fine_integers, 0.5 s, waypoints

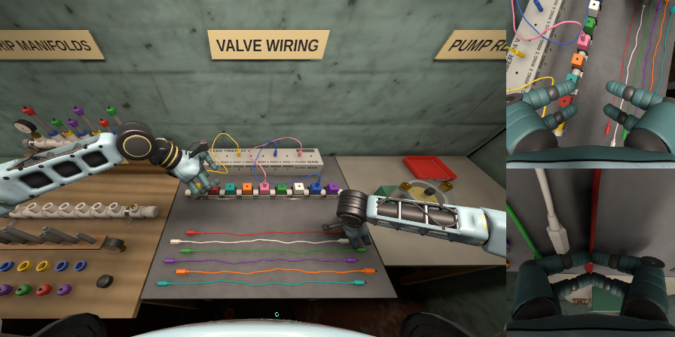R 351 -350 0, 4 -44 -90, 100 10 0, 0, tips 18 -7 106, 19 7 106, -19 5 109, -19 -4 109. L 435 113 189, 15 -57 -81, -97 -26 0, 35, tips 19 26 110, 19 -25 110, -19 -26 110, -19 26 110. Base. Head 0 49. Camera 130 1 589, 66 0 -75, 0 -100 0
35117,-34998,17,18645,20573,-4325,0,1821,-729,10606,1857,710,10558,-1857,509,10937,-1857,-420,10893,43498,11281,18908,21239,-16291,6907,3481,1856,2563,10989,1857,-2538,10963,-1857,-2557,10985,-1857,2567,10995,0,0,0,-12,8496

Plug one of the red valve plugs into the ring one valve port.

35121,-35089,369,18623,20546,-4392,0,1829,670,9400,1857,-1322,8545,-1857,-1901,8018,-1857,1923,8061,43419,10884,18778,21053,-16151,7174,3866,1856,2763,11189,1857,-2738,11163,-1857,-2757,11185,-1857,2767,11195,0,-1,0,-19,8498
